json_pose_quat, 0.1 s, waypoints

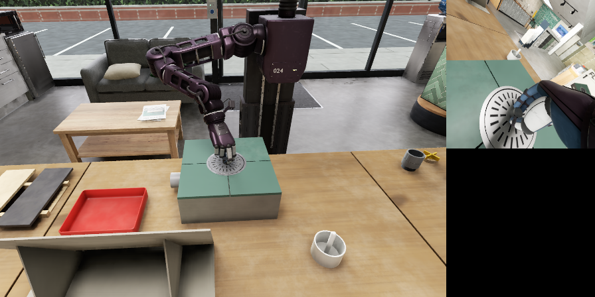R 432 -259 114, 0 0 -100, 93 37 0, 15, tips 13 25 104, 20 52 105, 5 53 105, -8 34 49, -18 33 45. Base. Camera 1027 -313 567, -82 6 -57, 8 100 -1
{"arm": {"position": [0.432, -0.259, 0.114], "rotation": [0.000, 0.560, 0.828, -0.001], "gripper": 0.015, "thumb": [0.013, 0.025, 0.104], "index": [0.020, 0.052, 0.105], "middle": [0.005, 0.053, 0.105], "ring": [-0.008, 0.034, 0.049], "little": [-0.018, 0.033, 0.045]}, "base": [0.000, 0.000, 0.000]}

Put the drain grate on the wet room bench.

{"arm": {"position": [0.432, -0.260, 0.117], "gripper": 0.000, "thumb": [0.014, 0.039, 0.099], "index": [0.019, 0.045, 0.103], "middle": [0.005, 0.046, 0.102], "ring": [-0.008, 0.035, 0.048], "little": [-0.018, 0.034, 0.043]}, "base": [0.000, 0.001, 0.000]}
